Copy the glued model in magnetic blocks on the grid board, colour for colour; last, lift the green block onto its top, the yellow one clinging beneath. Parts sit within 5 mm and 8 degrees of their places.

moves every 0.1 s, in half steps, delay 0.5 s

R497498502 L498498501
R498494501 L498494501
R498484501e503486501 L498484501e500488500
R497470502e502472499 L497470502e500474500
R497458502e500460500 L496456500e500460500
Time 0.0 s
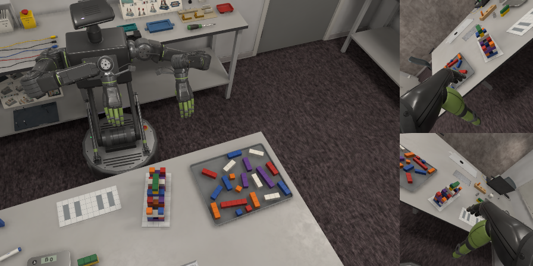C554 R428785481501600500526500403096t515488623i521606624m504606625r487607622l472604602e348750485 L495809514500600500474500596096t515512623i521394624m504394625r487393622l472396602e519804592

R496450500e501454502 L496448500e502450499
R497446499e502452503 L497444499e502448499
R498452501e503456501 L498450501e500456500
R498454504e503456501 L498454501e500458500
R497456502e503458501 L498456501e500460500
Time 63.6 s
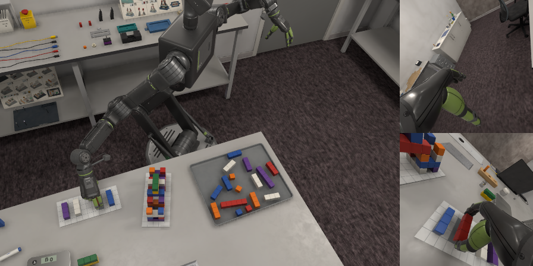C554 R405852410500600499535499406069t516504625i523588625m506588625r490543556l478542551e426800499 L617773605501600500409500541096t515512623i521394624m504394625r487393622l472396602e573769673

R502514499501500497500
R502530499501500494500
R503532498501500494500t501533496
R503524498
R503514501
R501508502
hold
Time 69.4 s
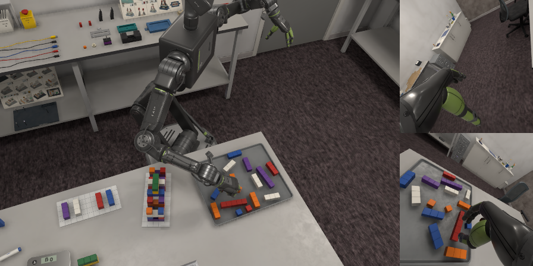C554 R553835415499600500599501511031t515524624i524570626m506570625r490540566l478539560e462790447 L618773604501600500409500541096t515512623i521394624m504394625r487393622l472396602e573769673

R543530504
R518518503
hold
hold
hold
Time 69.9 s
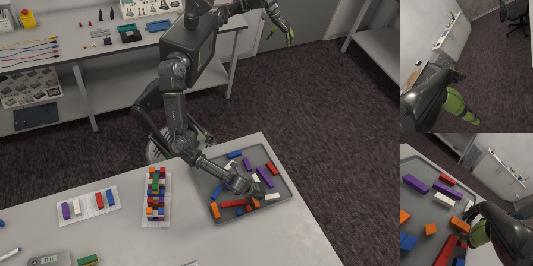C554 R583848416500600500596500528031t515524624i524570626m506570625r490540566l478539560e497796449 L618773604500600500409500541096t515512623i521394624m504394625r487393622l472396602e573769673

hold
hold
R497498502
hold
R496498500
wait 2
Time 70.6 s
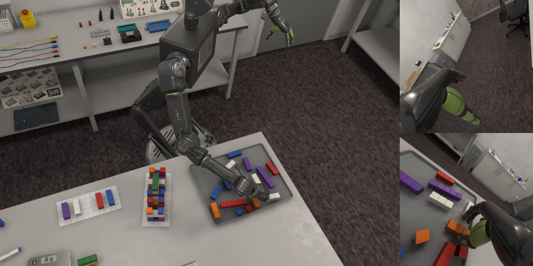C554 R587851417501600499596499528031t515524624i524570626m506570625r490540566l478539560e504796451 L618773604500600500409500542096t515512623i521394624m504394625r487393622l472396602e573769673

hold
R498516501
R498534501
R498538501
R500528500
R499514498500500500500
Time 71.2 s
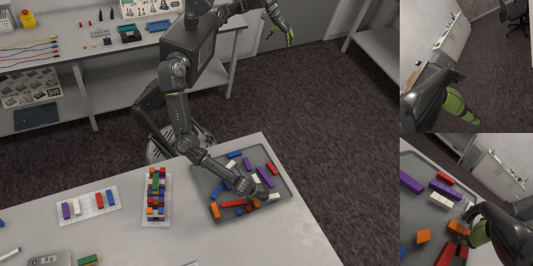C554 R587851417501600499596499528031t515524624i524570626m506570625r490540566l478539560e504796451 L618773604500600500409500541096t515512623i521394624m504394625r487393622l472396602e573769673

R498504501
hold
hold
Rt500505500i500494500m500495500
hold
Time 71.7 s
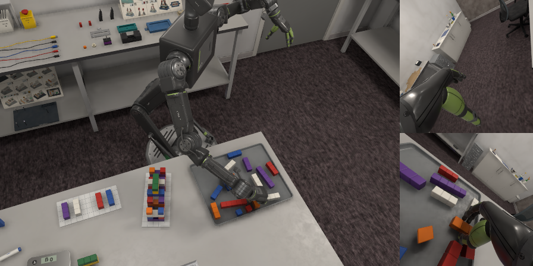C554 R587858417501600500596499528031t515524624i524570626m506570625r490540566l478539560e506797452 L618773604500600500409500541096t515512623i521394624m504394625r487393622l472396602e573769673

Ri500494500m500494500
Rt500499500m500494500
Rt500506499i499496499m500497499
Rt501519494i498492497m499494496r500500497l501500498
Rt503530489i498488495m499489494
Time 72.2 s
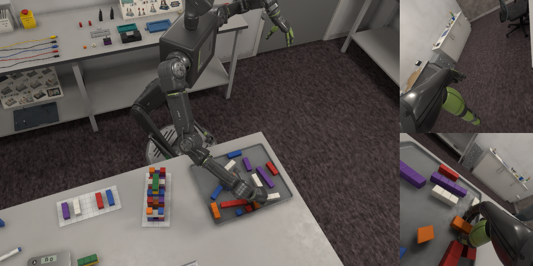C554 R587859417501600500596499528029t515525624i524569626m506569626r490540566l478539560e507797453 L618773604500600500409500541096t515512623i521394624m504394625r487393622l472396602e573769673

Rt503531488i498486495m499487494r500500497l501500497
R498494501t503529489i498485495m500486494r500500497
R498484501r500500497l500500498
R497472499r500500497l500500498
R497462499r500500497l500500498
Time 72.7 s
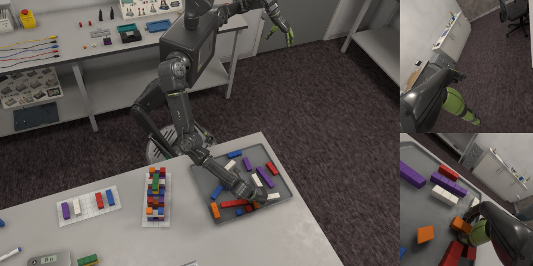C554 R587859417501600500596499528021t515528624i523564625m506564625r490540565l479539559e507797453 L618773604500600500409500541096t515512623i521394624m504394625r487393622l472396602e573769673

R496454500
R477446500i498485495r500501497l500501498
R452442499500504500500
R417446495501510502500
R388450494503518501500r500501499l500501498
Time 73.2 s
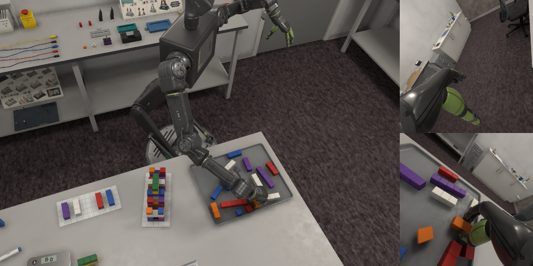C554 R587857417501600500596499528019t515530624i523564625m507564625r490540561l479540555e505797452 L618773604500600500409500541096t515512623i521394624m504394625r487393622l472396602e573769673

R375452492502526499500
R375452492502530499500
R381454494503532501500r499502499e374464509
R385454493501532502500e384468522
R385454493501532502500e395478536
